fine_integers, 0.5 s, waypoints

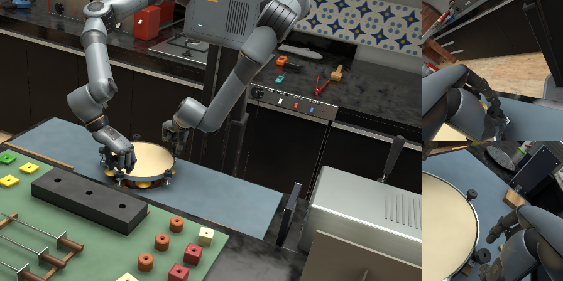R 602 -120 90, -1 3 -100, 7 100 3, 20, tips 16 21 123, 26 71 125, 6 44 75, -13 40 66. L 382 -30 72, -2 -2 -100, 72 69 -3, 8, tips 19 -29 123, 25 -62 124, 6 -45 64, -14 -43 56. Base. Camera 1590 373 815, -85 -20 -48, -30 94 14
60222,-11957,8977,-1131,-31308,-507,2002,1642,2115,12318,2575,7145,12477,560,4391,7453,-1309,4000,6635,38216,-2989,7241,-12287,-28788,367,801,1864,-2904,12316,2487,-6198,12421,560,-4513,6371,-1356,-4287,5629,0,0,0

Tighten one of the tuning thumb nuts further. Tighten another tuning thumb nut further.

60280,-12061,8942,-1156,-31281,-497,1991,1590,2122,12348,2535,7118,12486,560,4329,7443,-1336,4046,6557,38299,-3054,7225,-12285,-28787,368,0,1692,-5553,11306,2284,-3858,11400,560,-4470,6373,-1347,-4305,5603,3,-1,1
